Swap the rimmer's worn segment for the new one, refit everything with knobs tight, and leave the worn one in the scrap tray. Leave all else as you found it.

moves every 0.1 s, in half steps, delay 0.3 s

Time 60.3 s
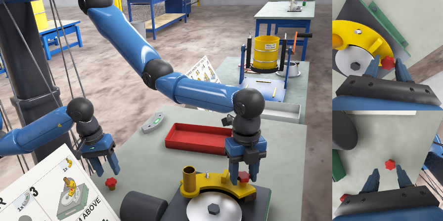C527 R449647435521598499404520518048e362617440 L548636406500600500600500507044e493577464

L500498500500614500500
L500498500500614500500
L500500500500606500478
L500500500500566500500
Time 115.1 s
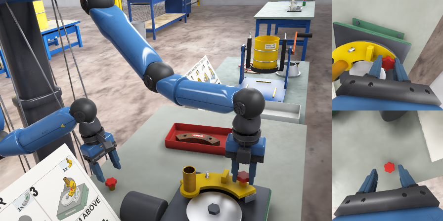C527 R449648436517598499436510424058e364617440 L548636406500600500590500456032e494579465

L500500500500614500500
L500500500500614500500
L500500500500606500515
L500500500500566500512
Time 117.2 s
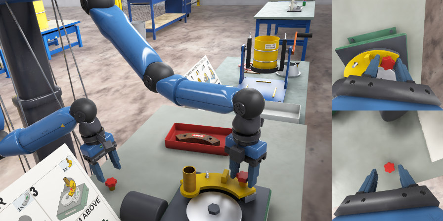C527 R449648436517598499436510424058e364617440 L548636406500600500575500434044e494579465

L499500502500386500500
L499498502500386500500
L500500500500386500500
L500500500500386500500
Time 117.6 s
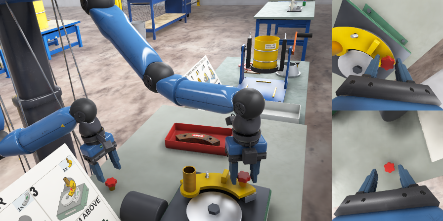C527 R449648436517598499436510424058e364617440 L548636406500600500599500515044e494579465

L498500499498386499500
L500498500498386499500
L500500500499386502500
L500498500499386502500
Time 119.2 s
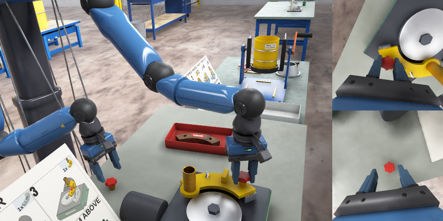C527 R449648436517598499436510424058e364617440 L548636406500600500400500497033e494579465

L500500500500548500500
L500500500498590499500
L500500500498610499500
L500500500500614500500
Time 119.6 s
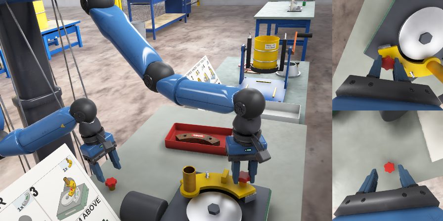C527 R449648436517598499436510424058e364617440 L548636406500600500400500505032e494579465

L500500500501614498500
L500500500498614499500
L500500500500614500500
L500500500500614500500
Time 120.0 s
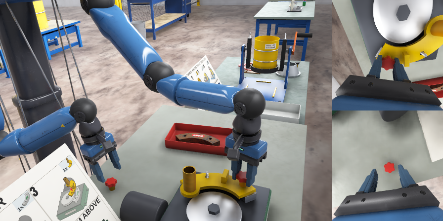C527 R449648436517598499436510424058e364617440 L548636406500600500436500577032e494579465

L500500500500614500500
L500500500500614500500
L500500500500614500500
L500500500500616500500
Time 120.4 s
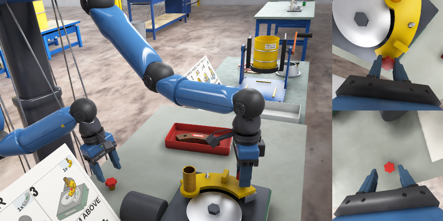C527 R449648436517598499436510424058e364617440 L548636406500600500518500598032e494579465

L500500500500614500500
L500500500500614500500
L500500500500614500500
L500500500500614500500
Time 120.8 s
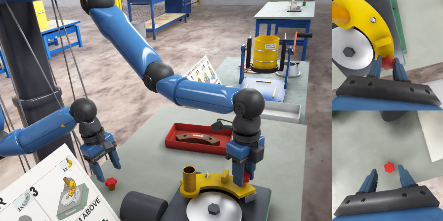C527 R449648436517598499436510424058e364617440 L548636406500600500581500559032e494579465

L500500500500614500500
L500500500500614500500
L500500500500614500500
L500500500500614500500
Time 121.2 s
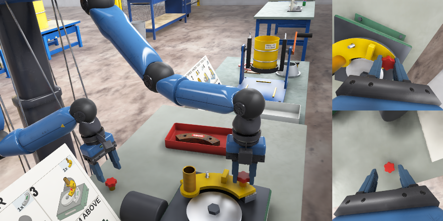C527 R449648436517598499436510424058e364617440 L548636406500600500597500476032e494579465

L500500500500614500500
L500500500500614500500
L500500500500614500500
L500500500500608500515
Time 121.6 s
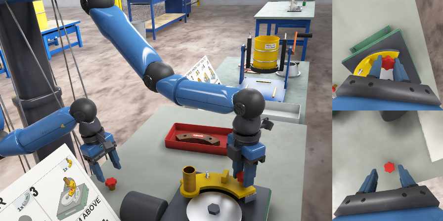C527 R449648436517598499436510424058e364617440 L548636406500600500534500406032e494579465

L500500500500568500512
hold
hold
hold
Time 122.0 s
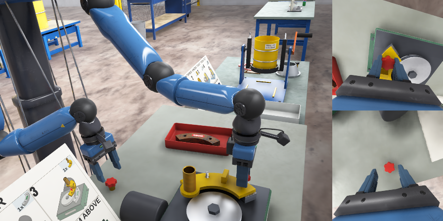C527 R449648436517598499436510424058e364617440 L548636406500600500456500410032e494579465

hold
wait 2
L500498500500452500500
L500498500500404500500
L499500502500388500500
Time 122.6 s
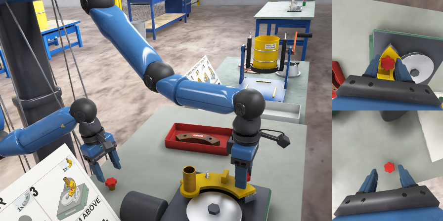C527 R449648436517598499436510424058e364617440 L548636406500600500453500412044e494579465

L499500502500386500500
L500500500500386500500
L500500500500386500500
L500500500500386500500
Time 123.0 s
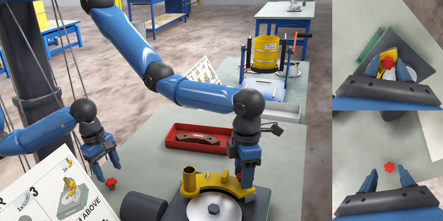C527 R449648436517598499436510424058e364617440 L548636406500600500519500402044e494579465

L500498500500386500500
L500498500500386500500
L498500499500386500500
L498500499500386500500
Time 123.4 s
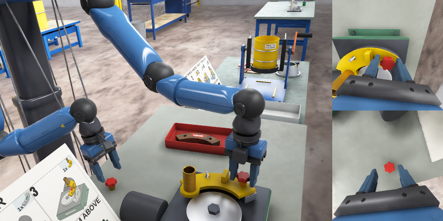C527 R449648436517598499436510424058e364617440 L548637406500600500582500442044e494579465

L499500502500386500500
L499498502500386500500
L500498500500386500500
L500500500500386500500
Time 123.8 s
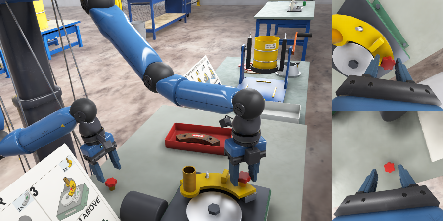C527 R449648436517598499436510424058e364617440 L548636406500600500593500536044e494579465

L500500500500386500500
L500500500500386500500
L500498500498386499500
L500498500498386499500
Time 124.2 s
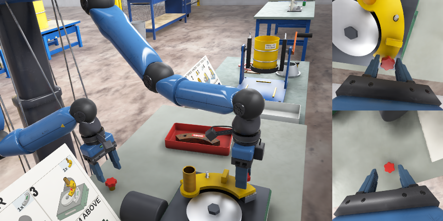C527 R449648436517598499436510424058e364617440 L548636406500600500532500595044e494579465

L499500502499386502500
L500500500499386502500
L500500500500386500500
L500498500500386500500
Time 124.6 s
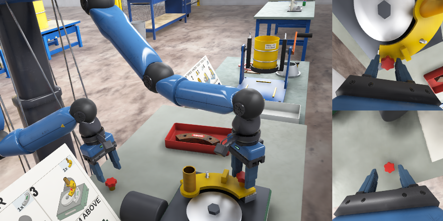C527 R449648436517598499436510424058e364617440 L548636406500600500449500586044e494580465

L498498499500394500478
L500500500500434500500
hold
hold
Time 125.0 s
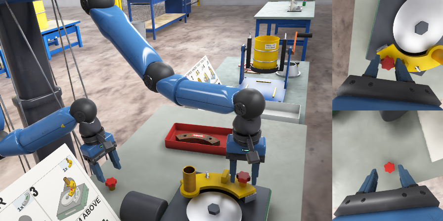C527 R449648436517598499436510424058e364617440 L548636406500600500401500516044e494579465

hold
hold
L500498500501508498500
L500498500501548498500
L500500500500592500500
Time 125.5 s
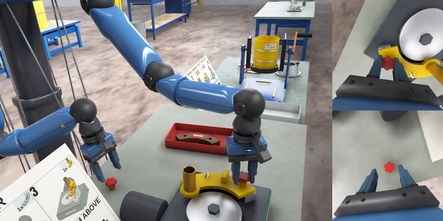C527 R449648436517598499436510424058e364617440 L548636406500600500400500497032e494579465

L500500500500610500500
L500500500498612499500
L500500500500614500500
L500500500500614500500
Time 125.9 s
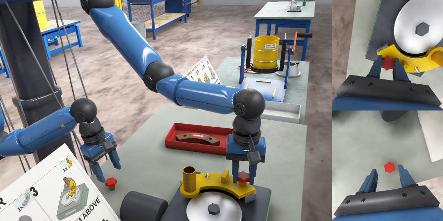C527 R450648436517598499436510424058e364617440 L548636406500600500406500533032e494579465

L500500500500614500500
L500500500500614500500
L500500500500614500500
L500500500500616500500
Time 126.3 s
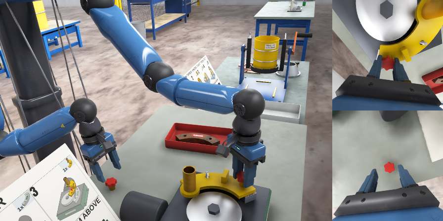C527 R449648436517598499436510424058e364617440 L548637406500600500464500593032e494579465

L500500500500614500500
L500500500500614500500
L500500500500614500500
L500500500500614500500
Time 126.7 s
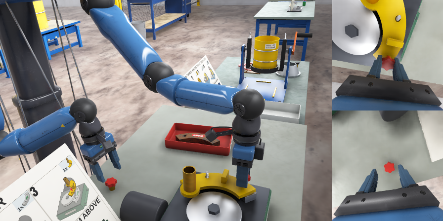C527 R449648436517598499436510424058e364617440 L548637406500600500549500587032e494579465

L500500500500614500500
L500500500500614500500
L500500500500614500500
L500500500500614500500
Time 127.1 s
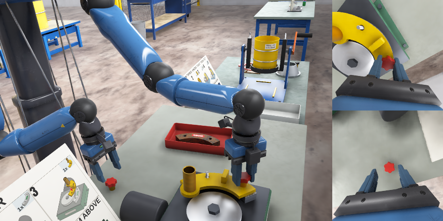C527 R449648436517598499436510424058e364617440 L548637406500600500598500519032e494579465

L500500500500614500500
L500500500500614500500
L500500500500614500500
L500500500500616500500
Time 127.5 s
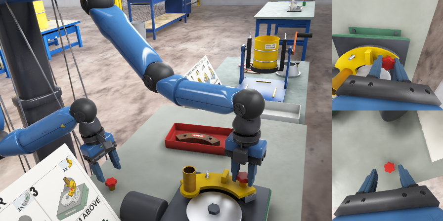C527 R449648436517598499436510424058e364617440 L548637406500600500578500437032e494579465

L500500500501616498500
L500500500501606498514
L500500500500566500512
hold
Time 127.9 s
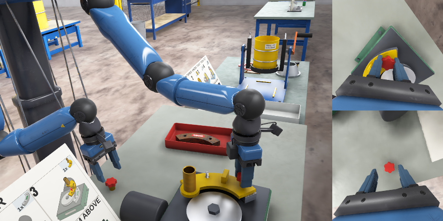C527 R449648436517598499436510424058e364617440 L548637406500600500502500400032e494579465

hold
hold
hold
hold
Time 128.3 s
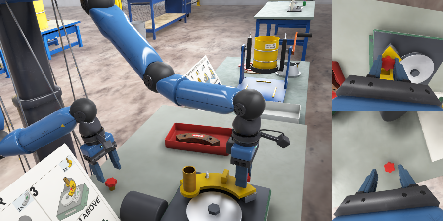C527 R449648436517598499436510424058e364617440 L548637406500600500452500412036e494579465

hold
R498510499500502511500 L500498500500452500500
R498524499503502520500 L500498500500404500500
R499536502502502522500 L500500500500388500500
R499544502501502520500 L500500500500386500500
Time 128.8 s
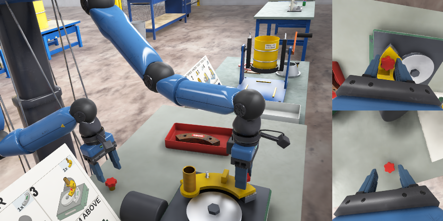C527 R449648436517598499436510424058e364617440 L548637406500600500453500412044e494579465

R497538501501502513500 L499500502500386500500
R498526499500500504500 L499498502500386500500
R498514499 L498498499500386500500
R497506501500500500464 L498498499500386500500
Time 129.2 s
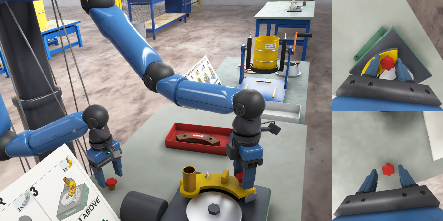C527 R449656436502600500434501425058e371617439 L548637406500600500530500405044e494579465

L500500500500386500500
L500500500500386500500
L500498500500386500500
R500498500 L499498502500386500500
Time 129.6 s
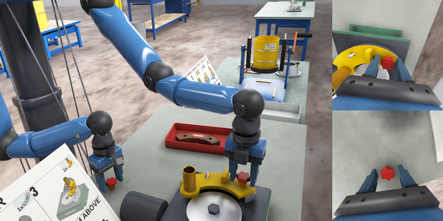C527 R449660436500600500434500425058e371617439 L548637406500600500592500462044e494579465

L499498502500386500500
L500500500499386502500
L500500500499386502500
L500500500500386500500
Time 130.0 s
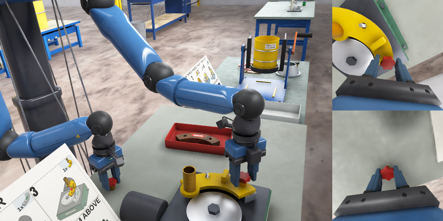C527 R449660436500600500434500425034e371617439 L548637406500600500593500536044e494580465

L500498500500386500500
L500498500500386500500
L500498500500386500500
L500500500500386500500
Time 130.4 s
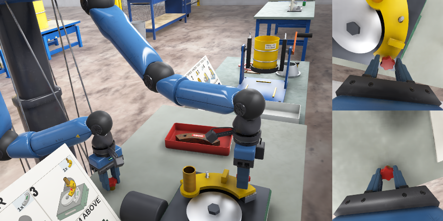C527 R449660436500600500434500425032e371617439 L548637406500600500532500595044e494579465

L500500500500386500500
L499500502500386500500
L497498501500386500500
L498498499500394500478
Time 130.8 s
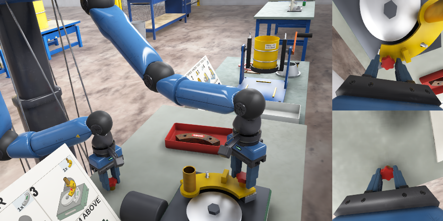C527 R449660436500600500434500425032e371617439 L548636406500600500439500579044e494579465

L500500500501434498500
L500500500
L500500500500498500500
hold
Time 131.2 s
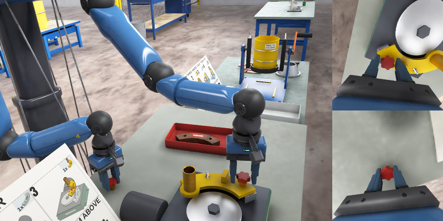C527 R449660436500600500434500425032e371617439 L548636406500600500401500516044e494579465

hold
L500498500500508500500
L500498500500548500500
L500498500500590500500
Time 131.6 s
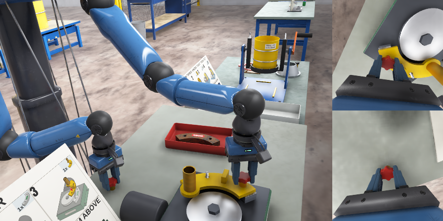C527 R449660436500600500434500425032e371617439 L548636406500600500400500497032e494579465

L500500500500608500500
L500500500500612500500
L500500500500612500500
L500500500500612500500
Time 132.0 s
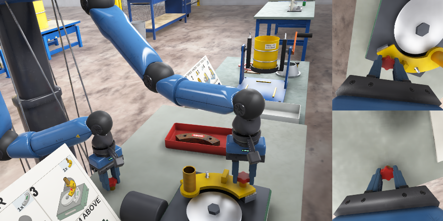C527 R449660436500600500434500425032e371617439 L548636406500600500405500532032e494579465

L500500500500612500500
L500500500500612500500
L500500500500612500500
L500500500500612500500
